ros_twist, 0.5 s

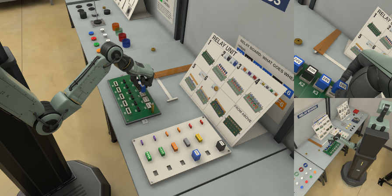R 75 562 73, 1 2 -100, 30 95 2, 5, tips 19 39 148, 22 72 150, 8 54 76, -13 52 68. Base. Camera 718 96 784, -56 43 -71, 61 79 -1

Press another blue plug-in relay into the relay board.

twist: {linear: {x: 0.000, y: 0.001, z: -0.001}, angular: {x: 0.00, y: -0.01, z: -0.01}}
gripper: {position: 0.000}
thumb: {thumb_x: 0.000, thumb_y: 0.000, thumb_z: 0.000}
index: {index_x: 0.000, index_y: 0.000, index_z: 0.000}
middle: {middle_x: 0.000, middle_y: 0.000, middle_z: 0.000}
ring: {ring_x: 0.000, ring_y: 0.000, ring_z: 0.000}
cmd_vel: {linear: {x: 0.000, y: 0.000}, angular: {z: 0.000}}
